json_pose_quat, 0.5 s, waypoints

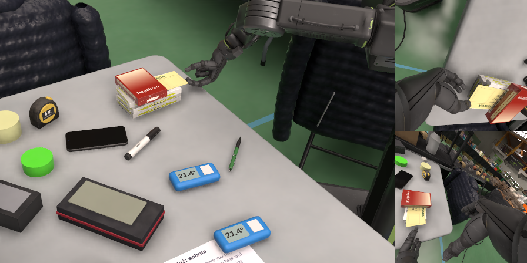R 566 -49 301, 0 0 -100, 100 0 0, 81, tips 13 -10 103, 18 89 104, 3 89 105, -11 90 102, -24 88 86. L 574 17 50, 92 36 -14, 13 5 99, 24, tips 13 -21 105, 20 -58 105, 5 -58 105, -8 -34 56, -18 -33 50. Camera 378 1234 817, 10 -78 -62, -98 -17 6
{"right": {"position": [0.566, -0.049, 0.301], "rotation": [0.001, -0.707, -0.707, 0.000], "gripper": 0.081, "thumb": [0.013, -0.010, 0.103], "index": [0.018, 0.089, 0.104], "middle": [0.003, 0.089, 0.105], "ring": [-0.011, 0.090, 0.102], "little": [-0.024, 0.088, 0.086]}, "left": {"position": [0.574, 0.017, 0.050], "rotation": [0.371, 0.427, 0.621, 0.542], "gripper": 0.024, "thumb": [0.013, -0.021, 0.105], "index": [0.020, -0.058, 0.105], "middle": [0.005, -0.058, 0.105], "ring": [-0.008, -0.034, 0.056], "little": [-0.018, -0.033, 0.050]}}

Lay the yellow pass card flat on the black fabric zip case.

{"left": {"position": [0.600, 0.035, 0.049], "rotation": [0.373, 0.430, 0.620, 0.540], "index": [0.020, -0.057, 0.105], "middle": [0.005, -0.057, 0.105], "ring": [-0.009, -0.033, 0.055]}}
